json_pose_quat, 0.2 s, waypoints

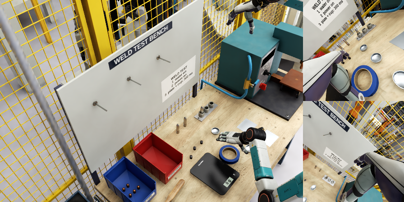R 600 -142 1597, 0 0 -100, 100 0 0, 93, tips 15 -10 122, 21 103 119, 4 105 123, -13 105 119, -28 101 98. L 449 12 996, 0 0 -100, -100 0 0, 93, tips 15 33 108, 21 -126 103, 4 -128 107, -13 -128 103, -31 -120 81. Camera 63 929 2334, 51 -47 -72, -73 -68 -7
{"right": {"position": [0.600, -0.142, 1.597], "rotation": [0.001, -0.708, -0.707, 0.000], "gripper": 0.093, "thumb": [0.015, -0.010, 0.122], "index": [0.021, 0.103, 0.119], "middle": [0.004, 0.105, 0.123], "ring": [-0.013, 0.105, 0.119], "little": [-0.028, 0.101, 0.098]}, "left": {"position": [0.449, 0.012, 0.996], "rotation": [0.001, 0.707, -0.707, 0.000], "gripper": 0.093, "thumb": [0.015, 0.033, 0.108], "index": [0.021, -0.126, 0.103], "middle": [0.004, -0.128, 0.107], "ring": [-0.013, -0.128, 0.103], "little": [-0.031, -0.120, 0.081]}}

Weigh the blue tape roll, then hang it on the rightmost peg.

{"right": {"position": [0.601, -0.142, 1.597]}, "left": {"position": [0.449, 0.014, 0.971], "rotation": [0.000, 0.707, -0.707, 0.000], "thumb": [0.015, 0.031, 0.109], "index": [0.021, -0.125, 0.103], "middle": [0.004, -0.127, 0.107], "ring": [-0.013, -0.125, 0.106], "little": [-0.030, -0.118, 0.084]}}
